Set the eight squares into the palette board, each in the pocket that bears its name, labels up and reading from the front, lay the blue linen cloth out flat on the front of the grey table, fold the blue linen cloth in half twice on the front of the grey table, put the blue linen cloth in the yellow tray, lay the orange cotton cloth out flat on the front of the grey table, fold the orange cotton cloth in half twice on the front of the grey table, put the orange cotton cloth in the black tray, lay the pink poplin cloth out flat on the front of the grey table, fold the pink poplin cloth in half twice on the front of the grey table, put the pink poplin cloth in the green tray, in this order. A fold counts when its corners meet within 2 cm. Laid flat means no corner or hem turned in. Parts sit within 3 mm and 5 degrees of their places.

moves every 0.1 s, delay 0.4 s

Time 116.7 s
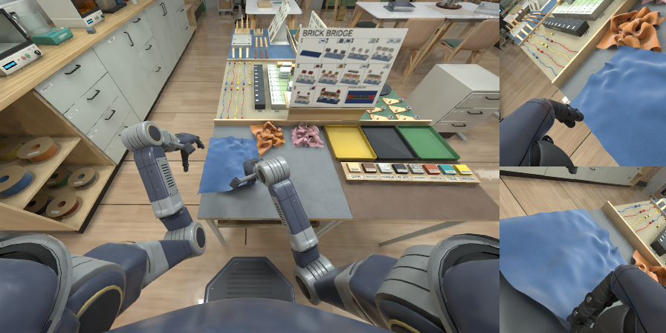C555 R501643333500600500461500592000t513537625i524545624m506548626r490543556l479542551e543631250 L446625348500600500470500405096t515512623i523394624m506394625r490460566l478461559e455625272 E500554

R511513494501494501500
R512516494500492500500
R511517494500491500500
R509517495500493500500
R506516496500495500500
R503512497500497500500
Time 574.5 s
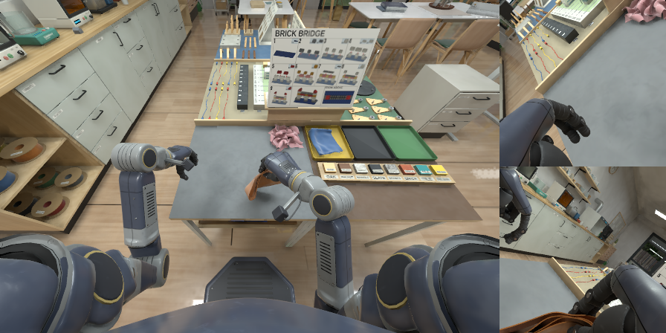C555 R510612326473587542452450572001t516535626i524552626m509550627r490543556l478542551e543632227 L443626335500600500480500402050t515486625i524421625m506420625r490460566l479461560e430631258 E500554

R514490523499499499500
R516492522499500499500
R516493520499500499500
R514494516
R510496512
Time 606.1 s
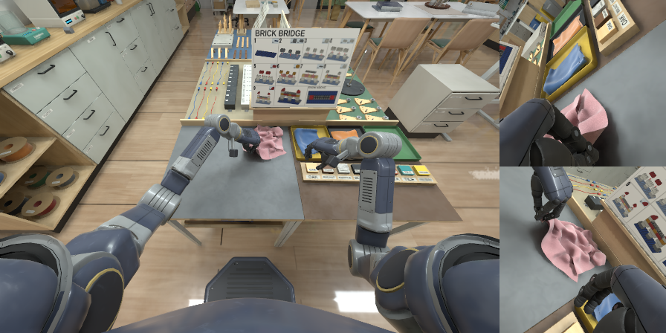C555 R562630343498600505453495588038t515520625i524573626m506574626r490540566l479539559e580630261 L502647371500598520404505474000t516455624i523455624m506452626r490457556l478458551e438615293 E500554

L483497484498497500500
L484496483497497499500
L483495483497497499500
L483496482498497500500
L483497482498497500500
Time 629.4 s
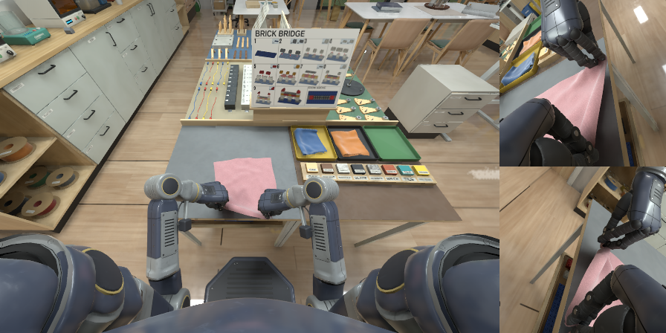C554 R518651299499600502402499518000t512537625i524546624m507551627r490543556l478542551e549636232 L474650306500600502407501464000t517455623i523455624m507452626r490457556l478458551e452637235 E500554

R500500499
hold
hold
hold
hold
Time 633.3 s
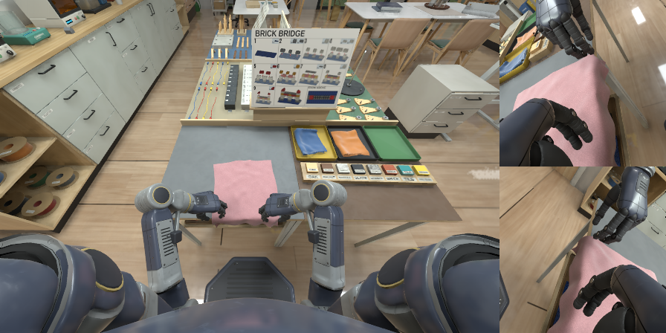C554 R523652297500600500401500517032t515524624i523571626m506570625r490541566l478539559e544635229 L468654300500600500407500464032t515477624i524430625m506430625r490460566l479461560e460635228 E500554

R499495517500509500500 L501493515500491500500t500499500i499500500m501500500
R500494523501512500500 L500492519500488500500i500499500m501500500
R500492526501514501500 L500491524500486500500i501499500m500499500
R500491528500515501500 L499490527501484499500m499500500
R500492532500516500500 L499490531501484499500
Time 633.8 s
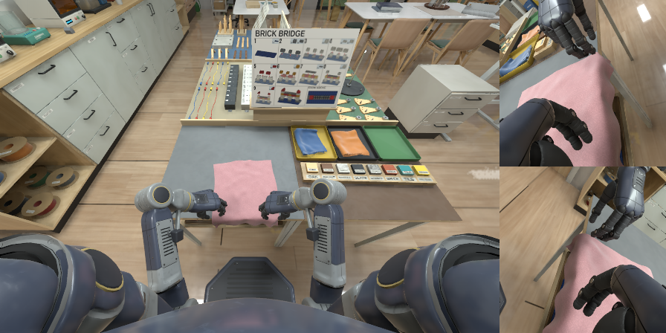C554 R523651299500600500402500522031t515524624i523570626m506570625r490541566l478539559e546636231 L469653302500600501408500460030t515476624i523431625m506431625r490460566l479461560e459635229 E500554

R499494534501515500500 L499491533501484500500
R498497531501515501500 L499494530501484500500
R498500527501516501500 L499498524501484500500
R499502527501516500500 L500501522500484500500e488499511
R500503530501516500500 L501503523500484499500
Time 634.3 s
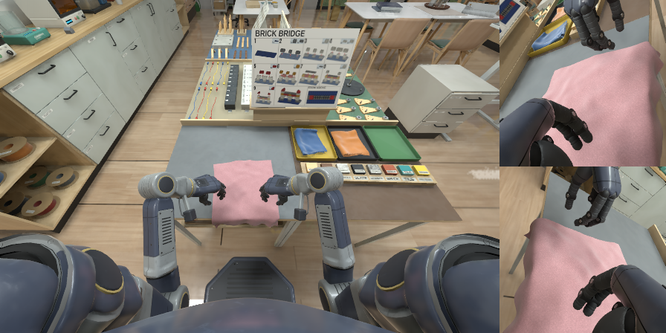C554 R523647314500600500411500546031t515524624i523570626m506570625r490541566l478539559e561637242 L468648316501600500422501437030t515476624i524430625m506430625r490460566l479461560e449637237 E500554

R499502533501516500500 L501505525501484500500
R498502534501516500500e511492526 L501505526501484500500
R499503534501517500500 L500505527501484500500
R499504534501517500500 L499505527501484500500
R499504534501516501500 L499505527501484500500
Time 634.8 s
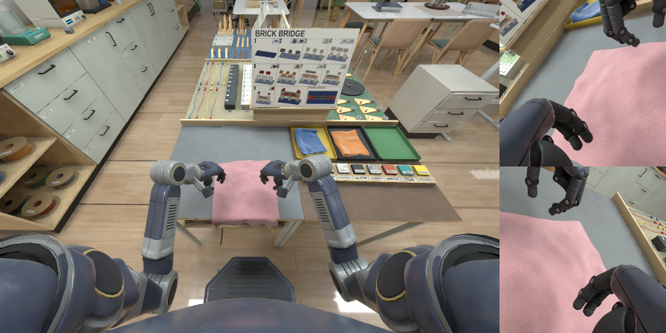C554 R522648331500600500429499570031t515524624i523570626m506570625r490541566l478539559e569635253 L468647331501600500445501417030t515476624i524430625m506431625r490460566l479461560e440637246 E500554

R498504533500516501500 L499505526500484500500
R499505527500515500500 L499505521500486500500
R499508520501513499500 L499506516501488500500e496496513
R500516514501508500500 L499513510501492500500
R500523509 L499520506
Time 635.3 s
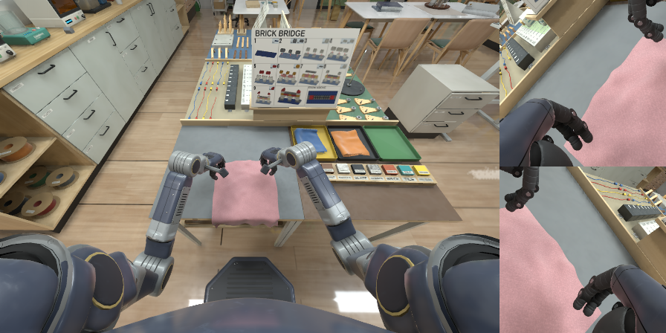C554 R521650350499600501454499589031t515524624i523570626m506570625r490541566l478539559e572630267 L468651346500600501472501404030t515476624i524430625m506431625r490460566l479461560e435635256 E500554

R501521504 L500521503
R501516499 L500516500
R500508498 L499508499
R500502499
Rm500499500 L500501499
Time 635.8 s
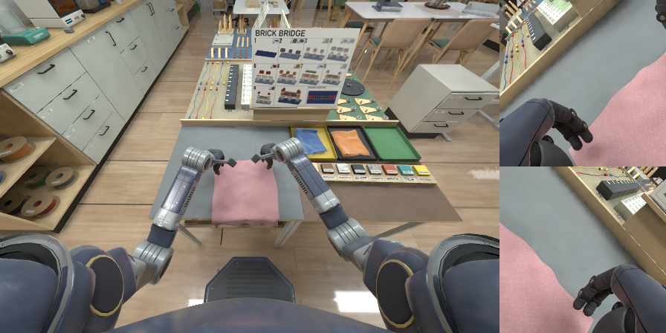C555 R520657361499600501471499596031t515524624i523570626m506570625r490541566l478539559e570628273 L468657354500600501490501400030t515476624i524430625m506431625r490460566l479461560e434633261 E500554

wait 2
R500500501 L500501502t499501500
R500500503 L501500505500501500500
R501500504500501500500 L501500507
R501500505 L501499509
R501500507500501500500t499500500 L501500511500501500500t500499500
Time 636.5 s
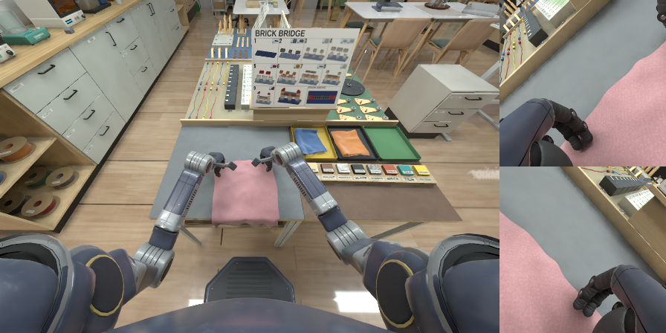C554 R521661362499600501471499596030t515524624i523570626m506569625r490541566l478539559e569629272 L467662355500600501490501400030t515475624i524430625m506431625r490460566l479461560e435634259 E500554

R501500509501501500500 L501500511501502500500
R502500510501502500500 L501500511
R503500510 L501499512500501500500
R502500509500501500500 L501499512500502500500
R502499509500501500500 L501499512
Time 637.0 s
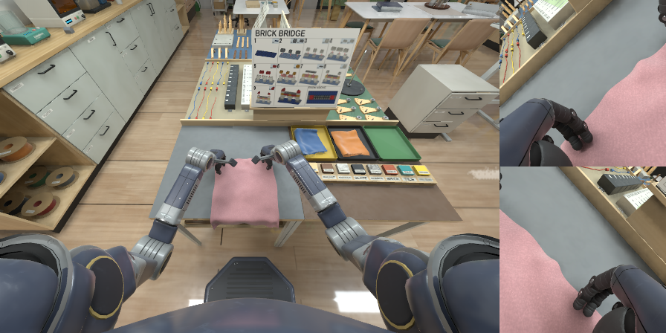C554 R521661364499600500472499596030t515524624i523569626m506569625r490541566l478539559e570628275 L468661359500600501489501401031t515476624i524431625m506431625r490460566l479461560e434632264 E500554

R501500508500502500500 L502498512501501500500
R501500508e502494509 L502498512
R501500508501501500500 L501499513500502500500
R501500508501502500500t501500500 L501501513
R501500508 L501500513500501500500
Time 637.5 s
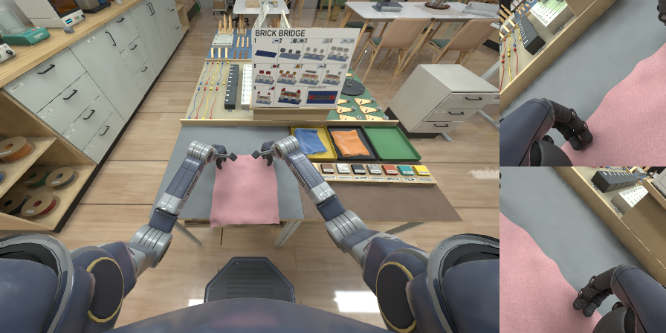C555 R522661370500600501474499597030t515524624i523569626m506569625r490541566l478539559e569625279 L468661366500600501486501401030t515476624i524431625m506431625r490460566l479461560e432629270 E500554

R500499508500501500500 L500499512501501500500
R501499509500501500500t500501500 L501499511501502500500
R501500509501502500500 L501498511
R501500507 L501498511500501499500
R501500506500501500500 L501499509500501500500
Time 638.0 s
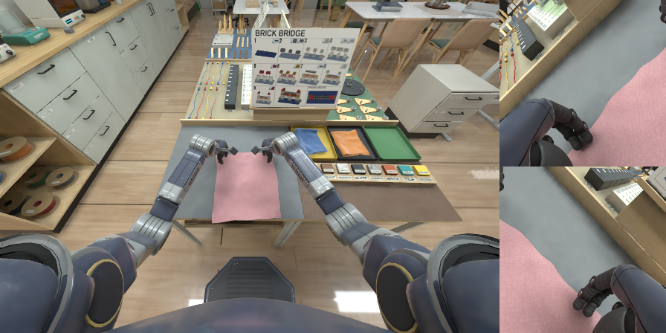C555 R522661375500600501477499597031t515524624i523569626m506569625r490541566l478539559e569623283 L469661373500600501483501401030t515476624i524431625m506431625r490460566l479461560e432626277 E500554

R502500505 L501500507500501500500
R501500504 L500499505
Le497496504
hold
hold
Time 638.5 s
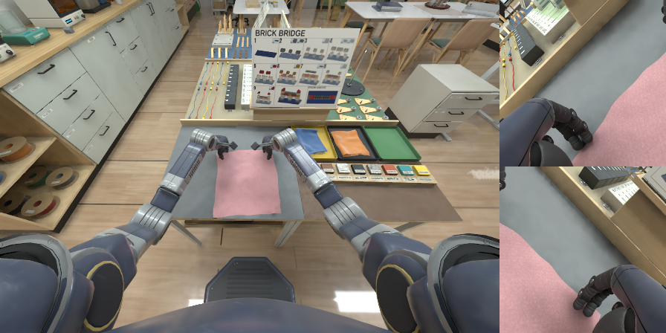C555 R523661379500600501480499598030t515524624i523569626m506569625r490541566l478539559e568620286 L470661379500600501481501402030t515476624i524431625m506431625r490460566l479461560e432622283 E500554

Ri501500499
hold
Le509504499
Le517507496
Ri499500501 L501500499e520508496
Le520506496
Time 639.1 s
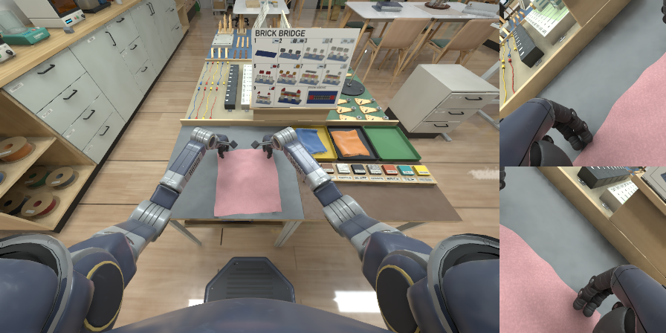C555 R523661381500600501480499598030t515524624i524569625m506569625r490541566l478539559e568620287 L470661381500600501480501402030t515476624i524431625m506431625r490460566l479461560e431621284 E500554

Le520505496
Le520504497
Le520504497
Le519502498
Le519501498
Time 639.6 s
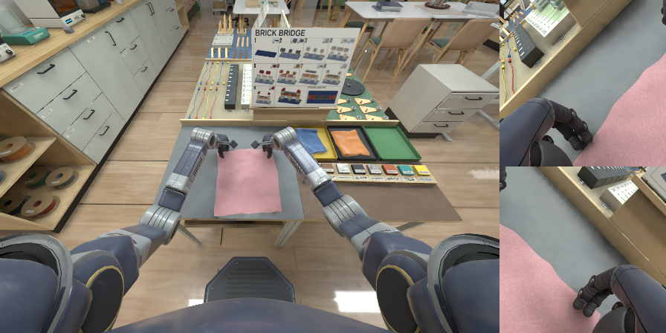C555 R523661380500600501480499598030t515524624i524569626m506569625r490541566l478539559e568620287 L470661381500600501480501402030t515476624i524431625m506431625r490460566l479461560e439624282 E500554

Ri501500499 Le520500499
Le519500499
Le519499499
Le520498500
Ri500500501 Le520497500
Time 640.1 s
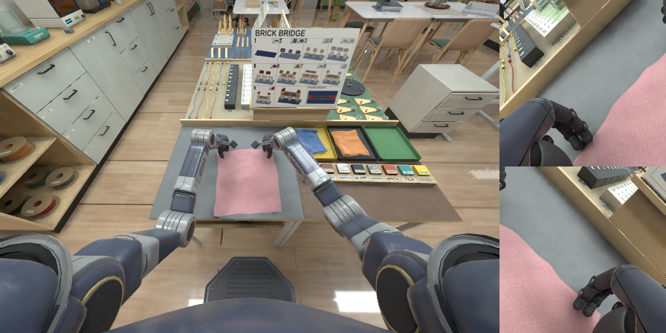C555 R523661381500600501480499598030t515524624i523569626m506569625r490541566l478539559e568620287 L470661381500600501480501402030t515476624i524431625m506431625r490460566l479461560e450626280 E500554

Le519496501
Le520494501
Le516495501
Ri499500500e490505496
Rt500499500e482509493
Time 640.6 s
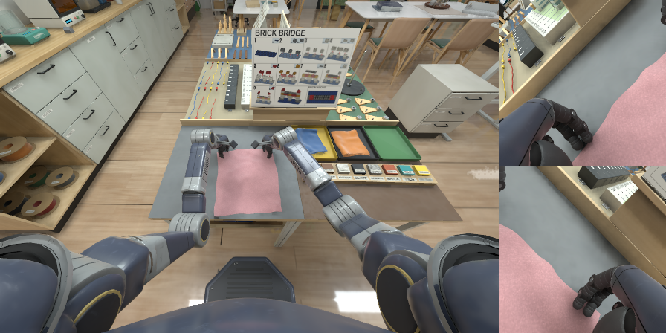C555 R523661380500600501480499598030t515525624i524569625m506569625r490541566l478539559e568620287 L470661381500600501480501402030t515476624i524431625m506431625r490460566l479461560e460626279 E500554

Re480509493
Re481507494
Re481505494
Re481504495
Re482504495
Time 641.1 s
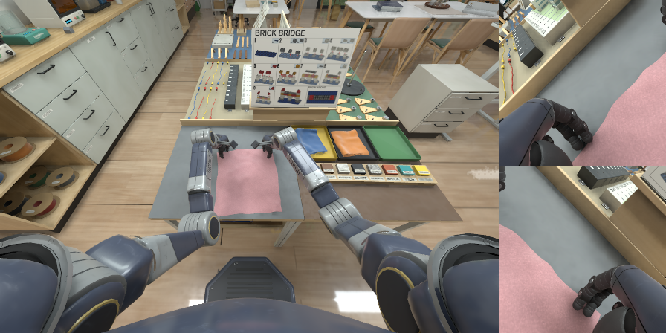C555 R523661380499600501480499598030t515524624i523569626m506569625r490541566l478539559e564622285 L470661381500600501480501402030t515476624i524431625m506431625r490460566l479461560e466624279 E500554

Re482503496
Ri501501499e482502496
Rt501500500e482501497
Re481500497
Re481499497
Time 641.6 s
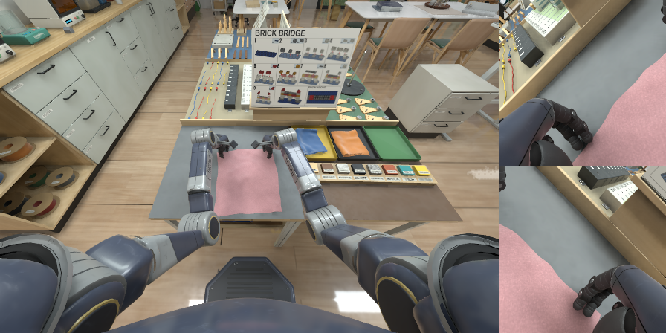C555 R523661380500600501480499598030t515524624i523569626m506569625r490541566l478539559e554625282 L470661381500600501480501402030t515476624i524431625m506431625r490460566l479461560e466625279 E500554

R500499499i500499501e483498498 L500498499
R501493498501501500500 L499493499
R501485496 L499486497501500500500
R502477492501500500500t499500500 L500477490
R502473486502500500500 L501473482502500500500
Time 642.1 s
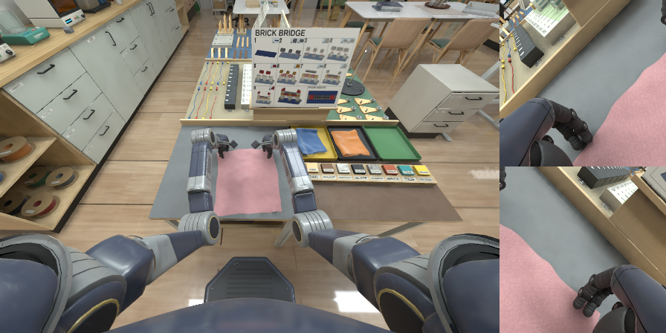C555 R523661380500600501480499598030t515524624i524570625m506569625r490541566l478539559e544626280 L470661381500600501480501402030t515476624i524431625m506431625r490460566l479461560e466624279 E500554

R501477477505501501500 L501477473506499499500
R501483468509503501500 L502483466509497498500
R502486461510503501500 L502486461511497498500
R503485459510503502500 L502487458511497499500
R504485459510503502500 L503488456510497498500
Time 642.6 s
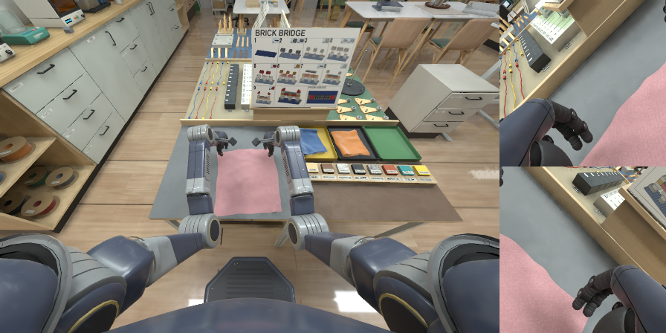C555 R524653377500600503480497598030t515524624i524569626m506569625r490541566l478539559e542627277 L469652377500600503480503402030t515476624i524430625m506431625r490460566l479461560e467626277 E500554

R505486459510503502500 L503488456510497498500
R504489458510503501500 L501490455510497498500
R503492458510503501500 L500494455511496499500
R503498457511503501500 L501501456511496499500
R504504457512504501500 L502508457512497499500
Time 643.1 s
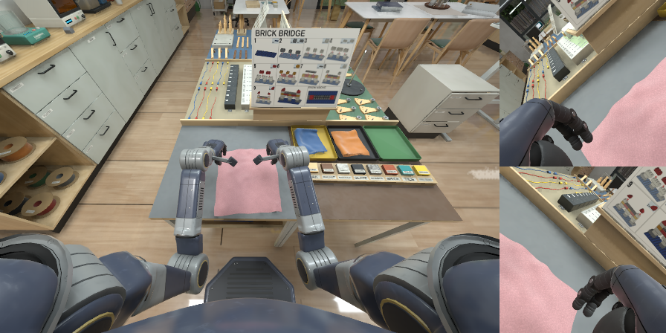C554 R525644358497598521486478597030t515524624i524569626m506569625r490541566l478539559e548636255 L471644357502597523486523404030t515476624i524430625m506431625r490460566l479461560e459636252 E500554

R504509457512504501500 L502512456512497499500
R502512457512503501500 L502512456512498499500e462471453
R502512461512502500500e522472449 L502509459511498499500
R502511466511502500500 L502508463509498499500e492473460
R502511468509502501500e505473462 L501509466508497499500
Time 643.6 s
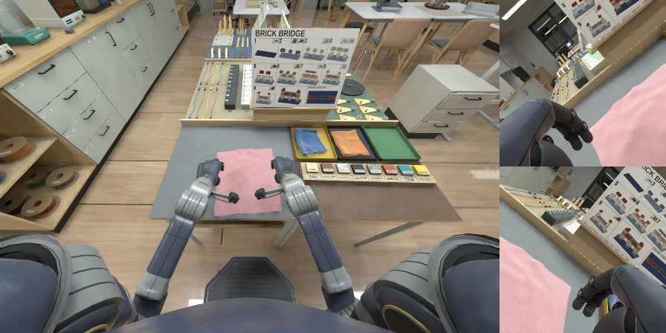C554 R528641336497591542493458591030t515524624i524569626m506569625r490541566l478539559e562635225 L471642334502590543493543410030t515476624i524430625m506431625r490460566l479461560e434633222 E500554

R501511468508502501500e515476474 L501510468509498500500
R501509470508502501500e527481489 L502508471509498500500
R502506477508502501500 L502506476507499499500
R501505485506501500500 L501504484505499499500
R500503493 L500502493
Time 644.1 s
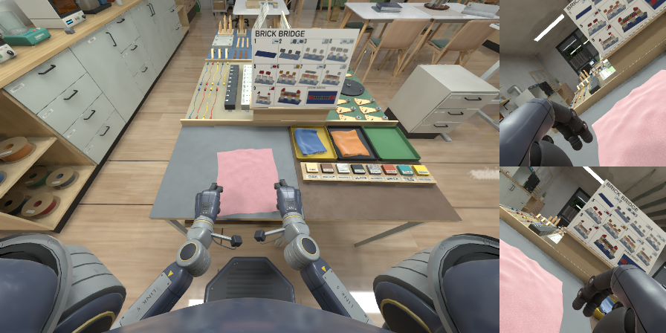C554 R529647316499580560498440580030t515524624i524569626m506569625r490541566l478539559e572620198 L472647313501580560498560420030t515476624i524430625m506431625r490460566l479461560e423618200 E500554

hold
L500500500
hold
hold
hold
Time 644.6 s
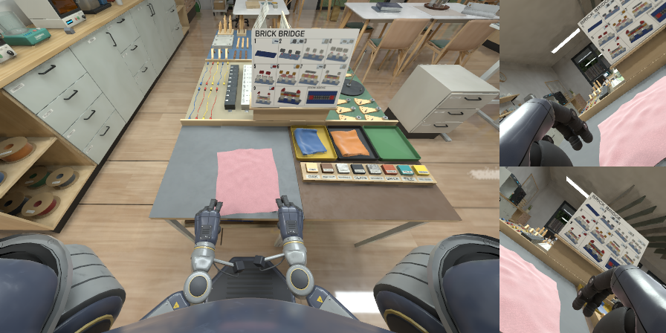C554 R529650306500573568500432573030t515524624i524569626m506569625r490541566l478539559e582614196 L473650303500573569500569427030t515476624i524430625m506431625r490460566l479461560e416612197 E500554

hold
R500500501 L500500501
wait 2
L499503498t500502500i500498500m500498500
L499506496t500511500i500490500m500490500
L499509493t500517500i500483500m500483500
L499510491
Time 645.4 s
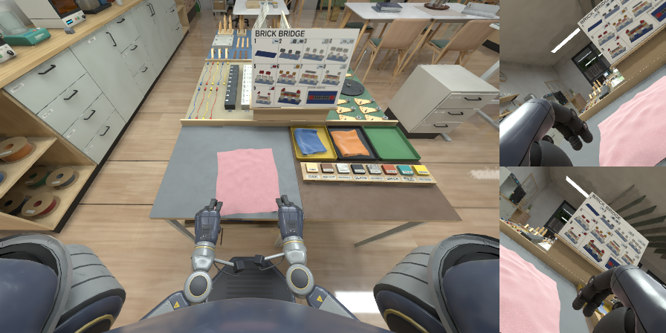C554 R529650306500573568500432573030t515524624i524569626m506569625r490541566l478539559e582614196 L473650303500573568500568427030t515476624i524430625m506431625r490460566l479461560e416612197 E500554

L498512490
L499514490
L499516492
L500517494
L500518495
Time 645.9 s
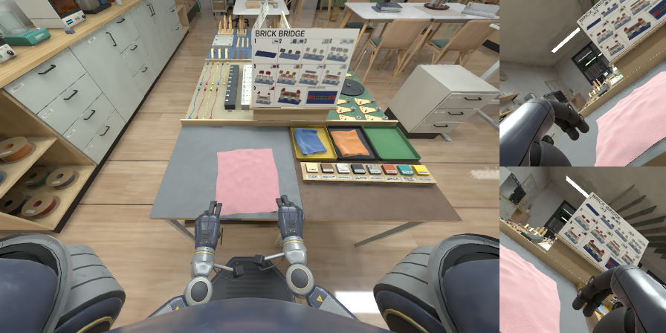C554 R529650306500573568500432573030t515524624i524569626m506569625r490541566l478539559e582614196 L472654300500573568500568427062t515492624i524414625m506414625r490460566l479461560e415612197 E500554

L500518496
L500516498
L500514499
L500511499
L500508499
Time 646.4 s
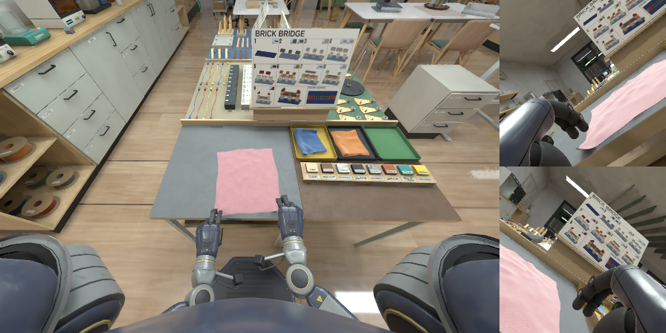C554 R529650306500573568500432573030t515524624i524569626m506569625r490541566l478539559e582614196 L472664296500573568500568427064t515493624i524413625m506413625r490460566l479461560e413612199 E500554

L500504500
Li499501500
L500502500i499502500
hold
Li500503500m501502500
